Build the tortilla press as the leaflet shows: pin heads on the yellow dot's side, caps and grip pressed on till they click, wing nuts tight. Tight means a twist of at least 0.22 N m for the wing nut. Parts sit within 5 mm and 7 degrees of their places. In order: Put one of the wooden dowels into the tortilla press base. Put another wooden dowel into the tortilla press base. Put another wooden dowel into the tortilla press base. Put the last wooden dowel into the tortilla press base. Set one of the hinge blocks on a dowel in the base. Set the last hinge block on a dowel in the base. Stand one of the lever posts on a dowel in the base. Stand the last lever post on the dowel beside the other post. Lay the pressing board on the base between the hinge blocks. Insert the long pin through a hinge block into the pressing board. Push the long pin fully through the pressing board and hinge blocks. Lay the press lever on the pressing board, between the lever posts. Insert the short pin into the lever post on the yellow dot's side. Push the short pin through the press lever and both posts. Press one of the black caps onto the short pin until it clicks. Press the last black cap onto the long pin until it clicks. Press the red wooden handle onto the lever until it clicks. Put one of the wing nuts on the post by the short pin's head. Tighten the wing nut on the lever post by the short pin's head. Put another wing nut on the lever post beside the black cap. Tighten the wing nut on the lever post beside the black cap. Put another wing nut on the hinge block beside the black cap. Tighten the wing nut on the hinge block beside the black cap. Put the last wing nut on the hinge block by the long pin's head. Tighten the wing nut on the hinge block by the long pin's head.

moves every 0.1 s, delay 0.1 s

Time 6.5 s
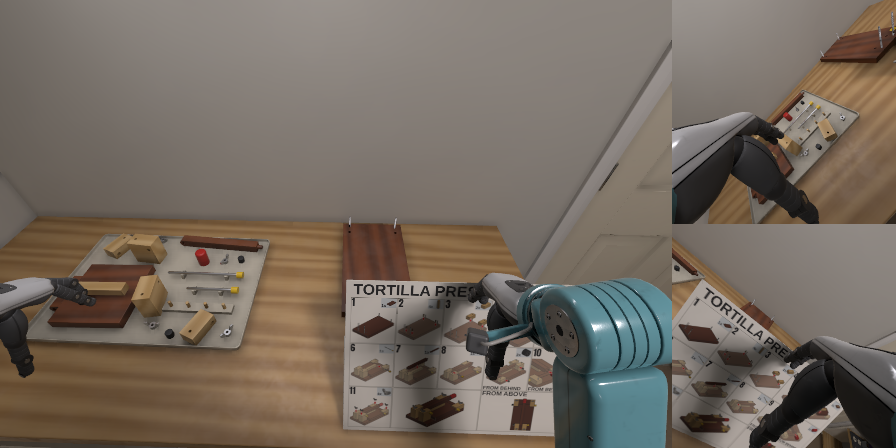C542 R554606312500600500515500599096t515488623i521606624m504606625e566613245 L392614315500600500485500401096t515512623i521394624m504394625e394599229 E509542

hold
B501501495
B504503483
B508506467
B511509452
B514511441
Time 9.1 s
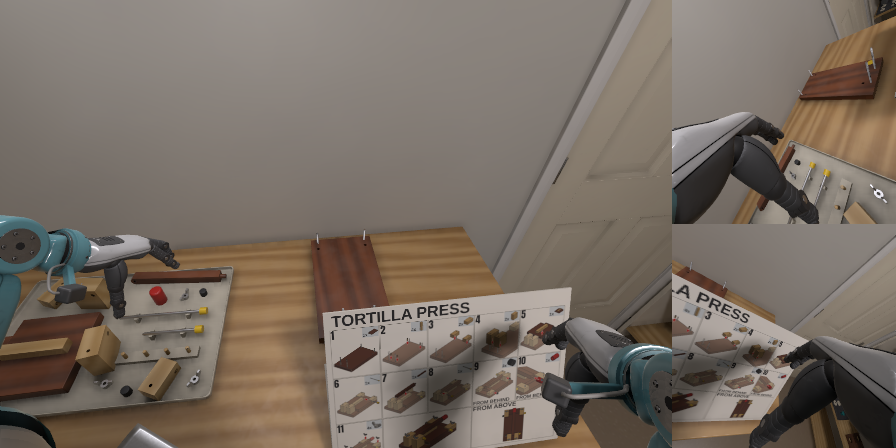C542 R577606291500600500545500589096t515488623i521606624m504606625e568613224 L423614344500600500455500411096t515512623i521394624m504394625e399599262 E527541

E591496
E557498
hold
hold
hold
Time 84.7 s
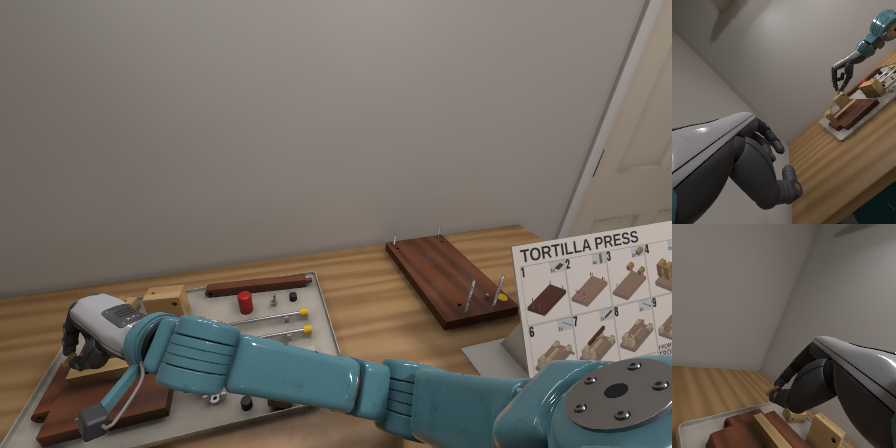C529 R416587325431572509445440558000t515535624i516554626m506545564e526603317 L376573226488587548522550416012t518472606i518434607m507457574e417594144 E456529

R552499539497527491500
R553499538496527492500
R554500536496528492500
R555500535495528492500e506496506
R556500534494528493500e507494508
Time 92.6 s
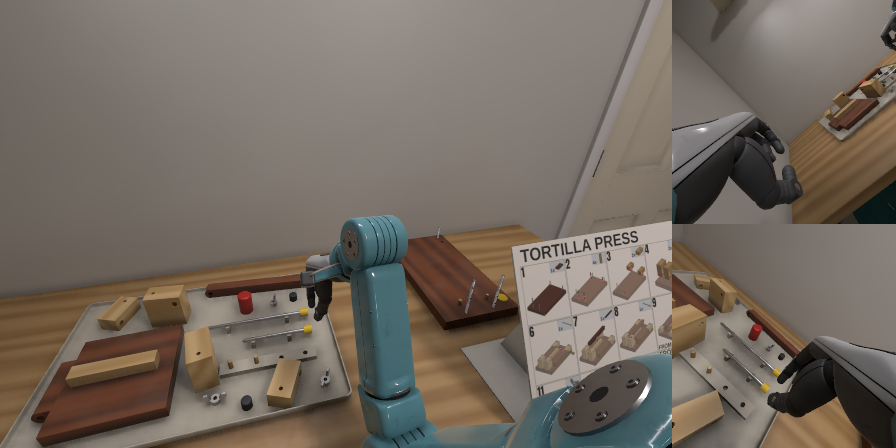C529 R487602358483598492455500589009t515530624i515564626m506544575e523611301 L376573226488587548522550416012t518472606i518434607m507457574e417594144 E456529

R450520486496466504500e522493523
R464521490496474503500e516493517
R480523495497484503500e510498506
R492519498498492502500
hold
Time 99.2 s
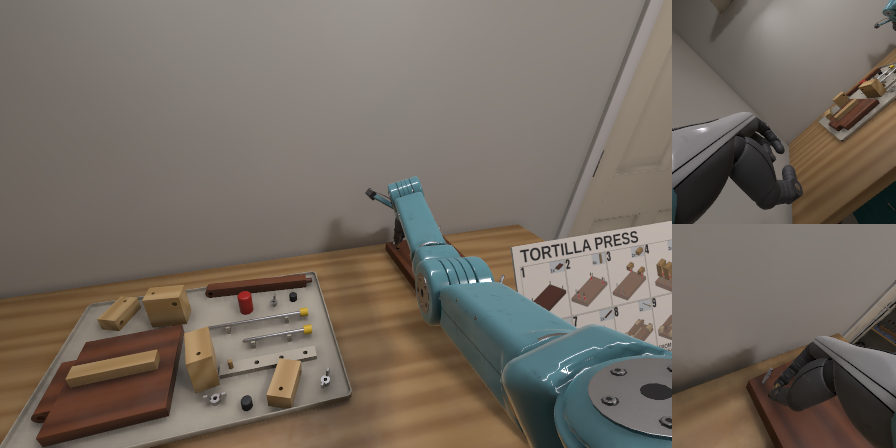C529 R544614439480596519571501571000t515538624i516552626m507544565e542575340 L376573226488587548522550416012t518472606i518434607m507457574e417594144 E456529

hold
hold
hold
R499498500501500496500
R498497500502500492500
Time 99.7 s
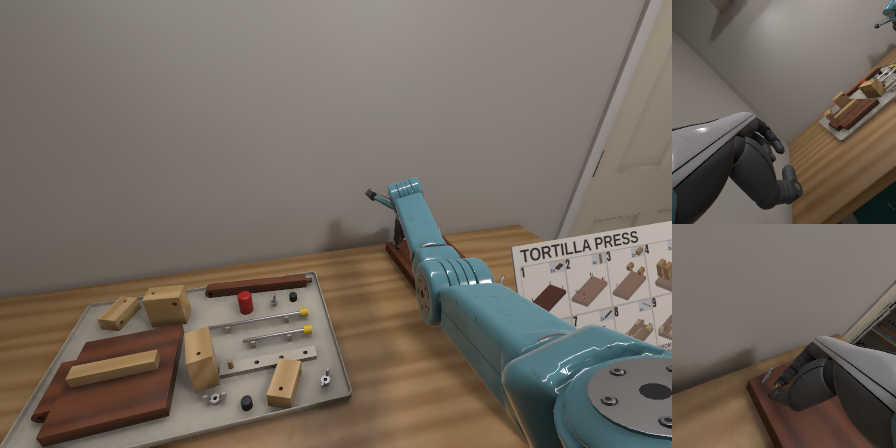C529 R544614439481596519571500571000t515538624i516552626m507544565e542575340 L376573226488587548522550416012t518472606i518434607m507457574e417594144 E456529

R498498500502500493500
R499499500
hold
Rt502507498i501494498m500501499
hold
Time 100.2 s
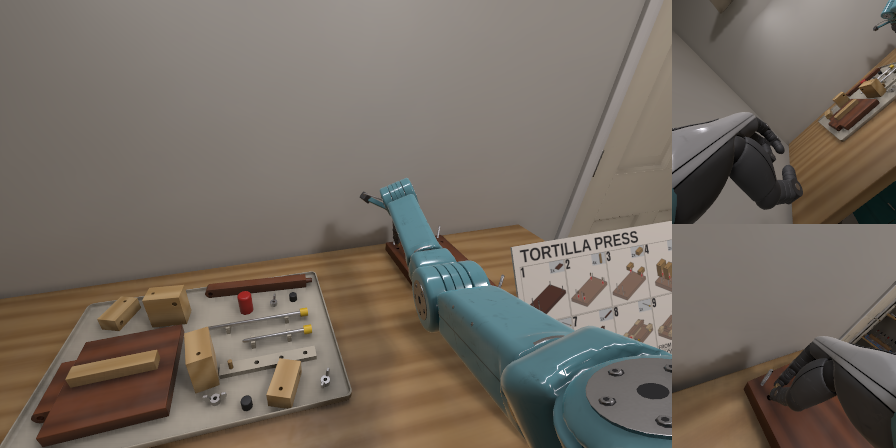C529 R543613440488597521570493571000t515538624i516552626m507544565e541577339 L376573226488587548522550416012t518472606i518434607m507457574e417594144 E456529

R500499500499500498500
R499496501499500494500i501494498
R498495501499500493500t501505499i501496499m500499501
Rm500499502
Rt500504498i501494498m500499503
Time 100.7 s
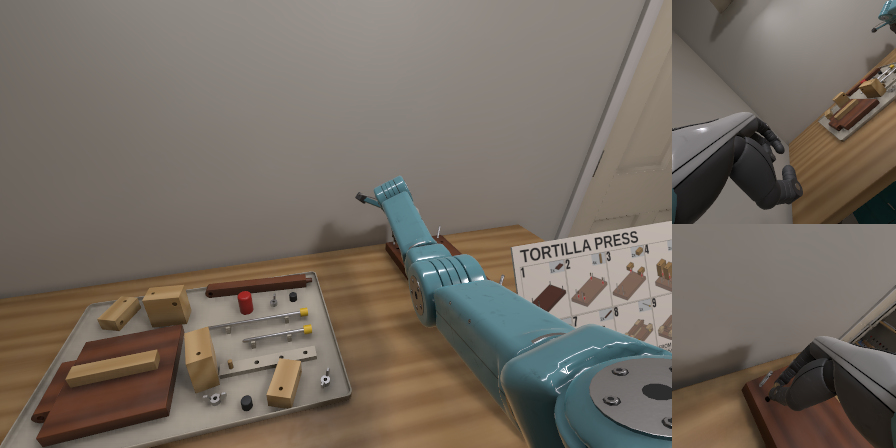C529 R543612440495598520570489571000t516538625i516554626m507544565e539575340 L376573226488587548522550416012t518472606i518434607m507457574e417594144 E456529

hold
hold
R500500499503500497500
R500499498506500494500
R500499499505500495500
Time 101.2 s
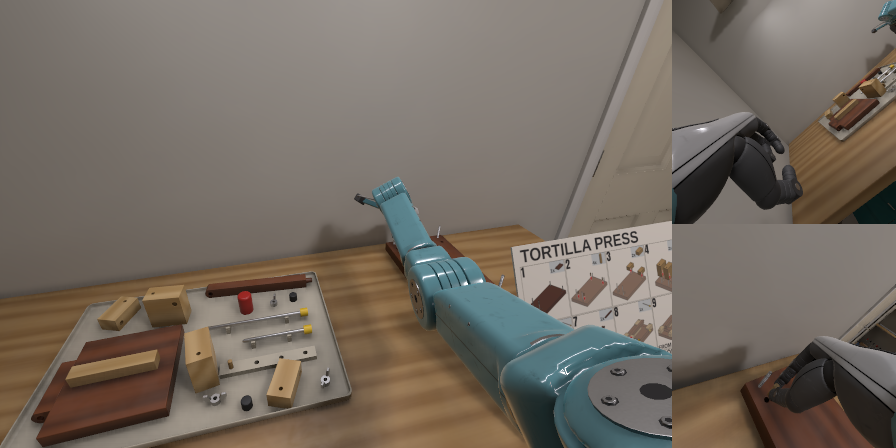C529 R543612440498597523569485570000t516536624i516554626m507544567e539576339 L376573226488587548522550416012t518472606i518434607m507457574e417594144 E456529

R500499500
hold
hold
R502498498505500502500
R503496497509500502500
R502498497507500501500
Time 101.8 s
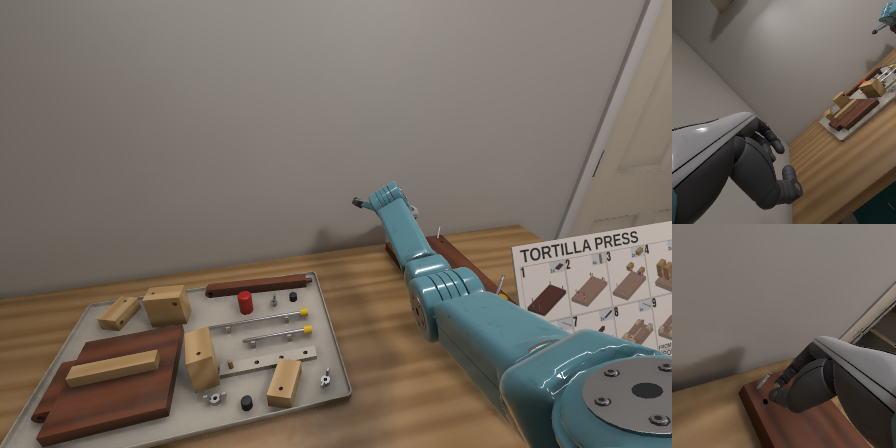C529 R544611439500596528569480569000t516536624i516554626m507544567e541581337 L376573226488587548522550416012t518472606i518434607m507457574e417594144 E456529

hold
hold
R500500500
hold
R500499499501500498500
R498497499503500495500
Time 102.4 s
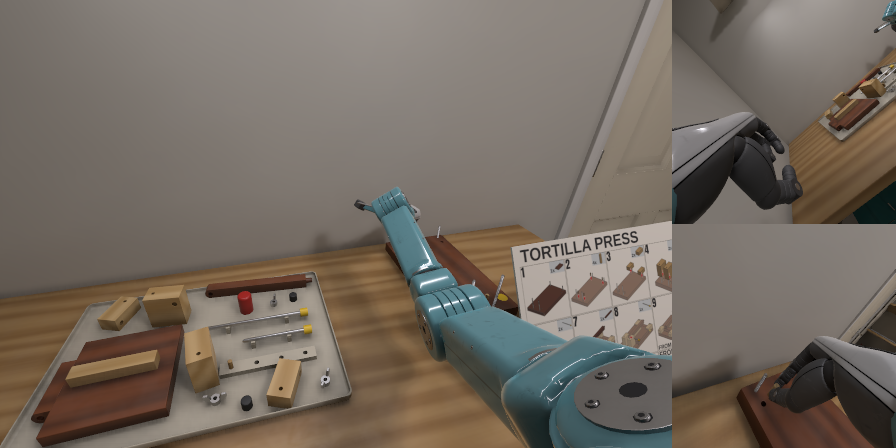C529 R544610439499594534569476568000t516536624i516554626m507544567e542585335 L376573226488587548522550416012t518472606i518434607m507457574e417594144 E456529

R498496499503500494500
hold
R500500500
hold
hold
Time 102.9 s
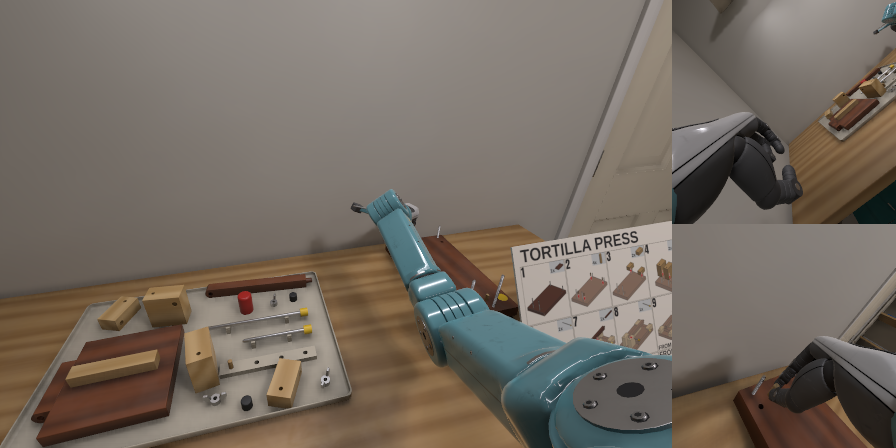C529 R544609439505593537568470567000t516536624i516554626m507544567e542586334 L376573226488587548522550416012t518472606i518434607m507457574e417594144 E456529

R500502500498500503500
R501504501496500506500
R502505502495500507500
R502505501494500507500t499506499m500500501
R501505501494500507500
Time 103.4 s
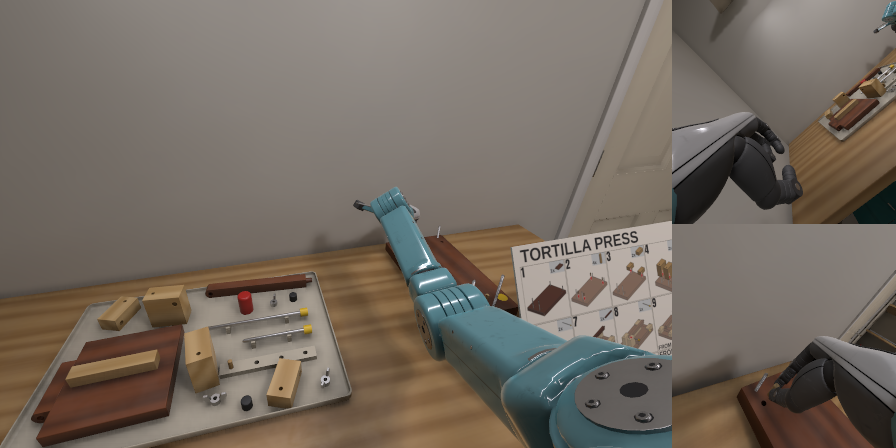C529 R544611439499595533569477568000t516536624i516554626m507544567e542584335 L376573226488587548522550416012t518472606i518434607m507457574e417594144 E456529

R501504501495500507500
R502505501495500507500
R502504501495500507500
R500503501
hold
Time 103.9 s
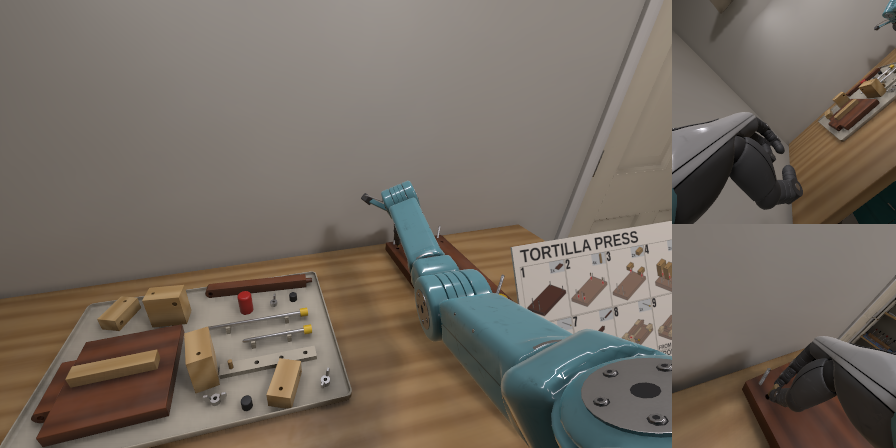C529 R544613439487596523571493570000t515536625i516554626m507544568e542579338 L376573226488587548522550416012t518472606i518434607m507457574e417594144 E456529

hold
hold
R501500500498500501500
R501501500
R501501501498500501500
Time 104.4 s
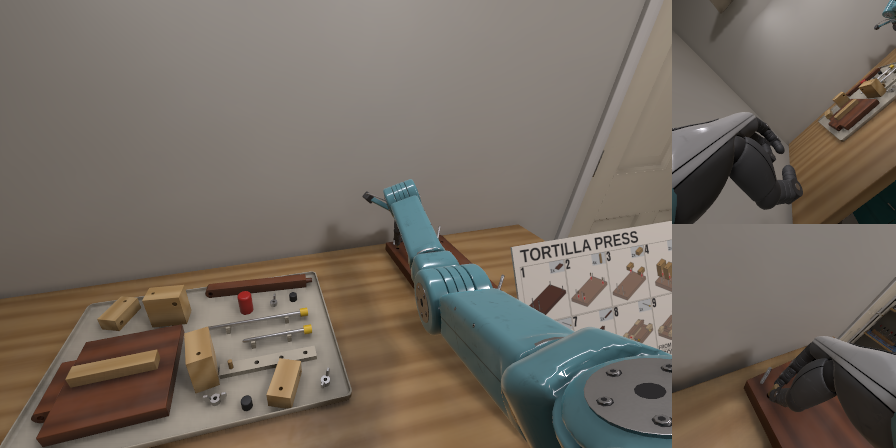C529 R544614439485597521571496570000t515536625i516554626m507544568e542578339 L376573226488587548522550416012t518472606i518434607m507457574e417594144 E456529

R500503500
R500502500
R500503500
hold
R500502500
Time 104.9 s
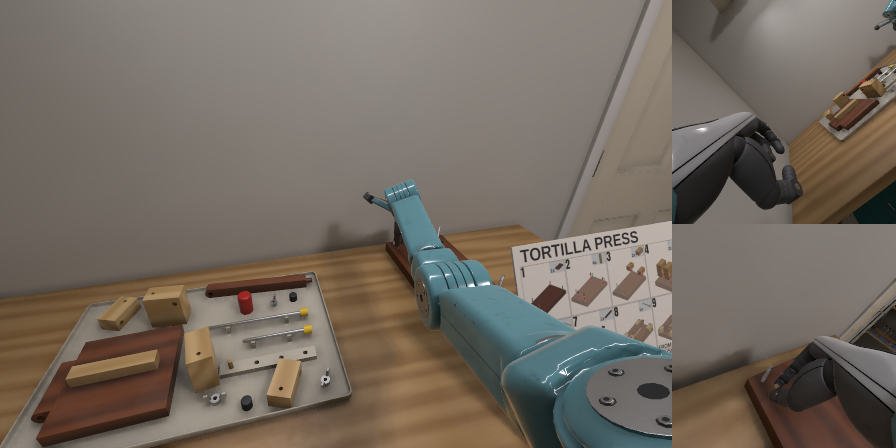C529 R544615439484597520571497570000t515536625i516554626m507544568e541576339 L376573226488587548522550416012t518472606i518434607m507457574e417594144 E456529

hold
R500501500t502506498
hold
hold
hold
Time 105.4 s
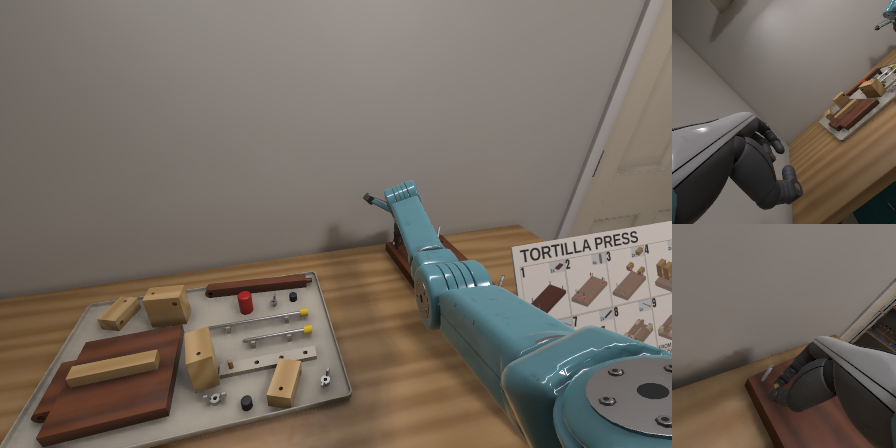C529 R544615439484597520571497570000t516536624i516554626m507544568e541576339 L376573226488587548522550416012t518472606i518434607m507457574e417594144 E456529

R500501500
R500502500
R500503500
R500504500
R500503500
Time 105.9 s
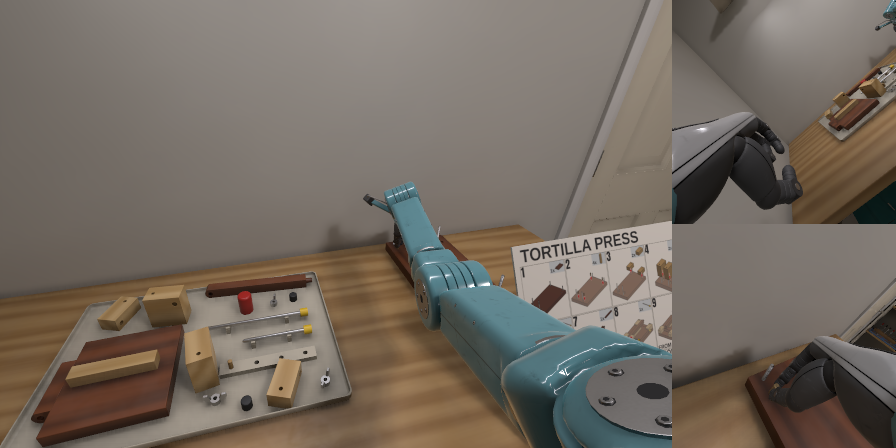C529 R544616439484597520571497570000t516536624i516554626m507544568e541576339 L376573226488587548522550416012t518472606i518434607m507457574e417594144 E456529

R500503500
hold
hold
hold
Rt500503499i500497499
Rt500499500i500499500
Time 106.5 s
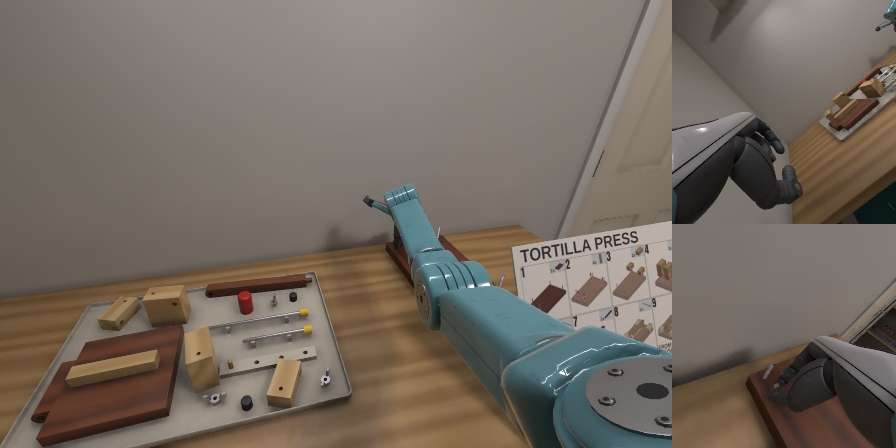C529 R544617439484597520571497570000t516536624i516554626m507544568e541577339 L376573226488587548522550416012t518472606i518434607m507457574e417594144 E456529

Ri500501500
Rt500499500i500501500
Rt500498500i500502500
Rt500498500i499505500
Rt500494499i498516500m500500502
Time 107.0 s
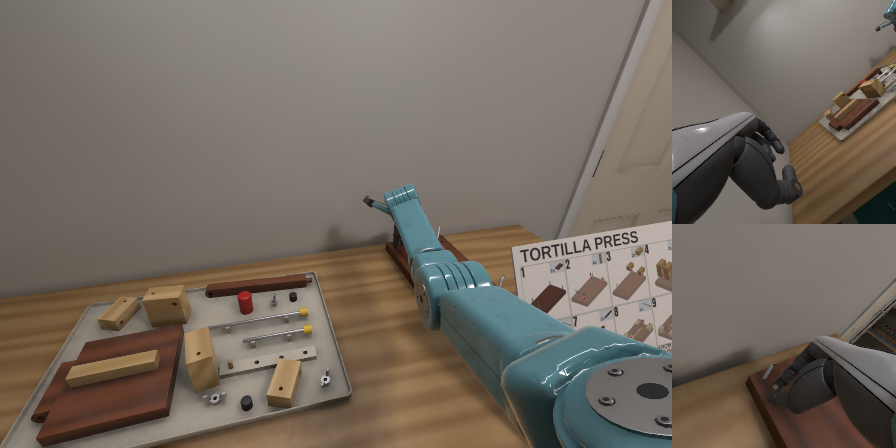C529 R544617439484597520571497570000t515533625i516553626m507544568e541577339 L376573226488587548522550416012t518472606i518434607m507457574e417594144 E456529

Ri498518499m500500504
Rt500498500i500507498m500500504
Rt500502500i500498499
R500493500m500500502
R500481500t500502500
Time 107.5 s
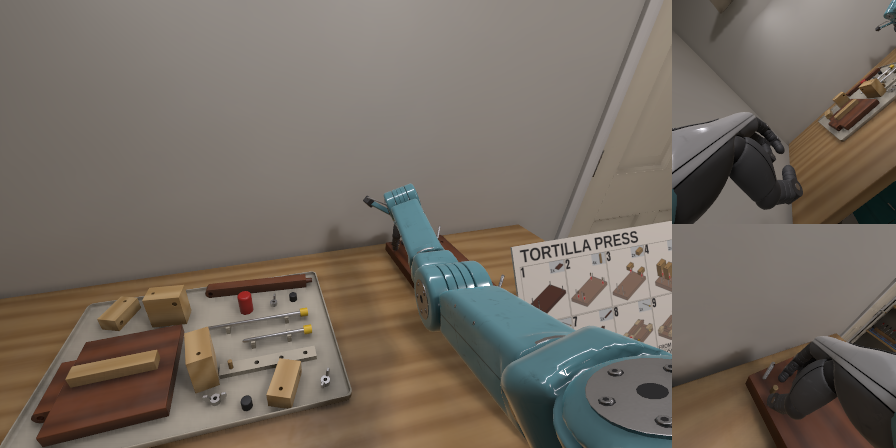C529 R544617439484597520571497570011t515529624i515566625m507543572e541577339 L376573226488587548522550416012t518472606i518434607m507457574e417594144 E456529

R493473495503497502500
R481472487506492505500
R469473478508488507500
R460469471508487507500
R454467466507488506500
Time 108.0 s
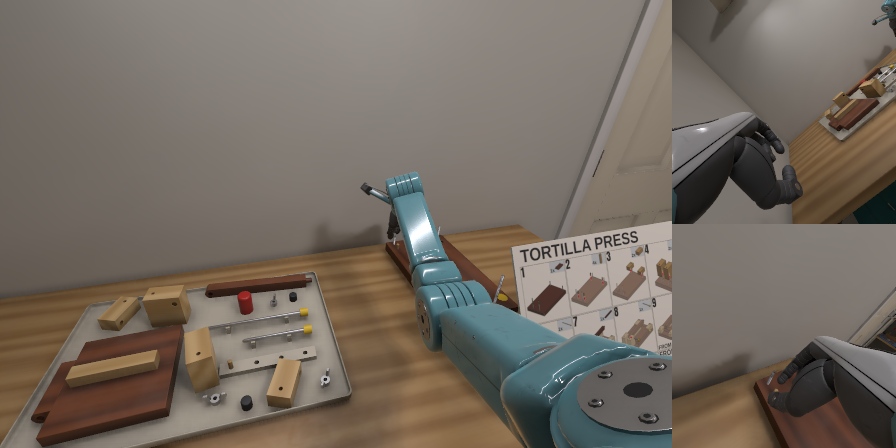C529 R537605435476594525565496576007t515531624i515563625m507544574e542585335 L376573226488587548522550416012t518472606i518434607m507457574e417594144 E456529

R451466465506489505500
R450467465506489504500e487513489
R451467464506489503500
R451467463505489503500
R451467463505488503500
